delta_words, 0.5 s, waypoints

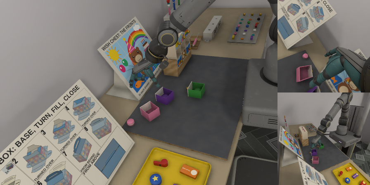R -81 518 711, -1 100 0, -98 -1 21, 61, tips 12 -11 103, 13 89 104, 5 36 62. Base. Camera 677, -12 61 79, 98 19 0

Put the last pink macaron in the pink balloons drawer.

R right 0 tipaway 0t500500500i500500500m500500500 B548555501
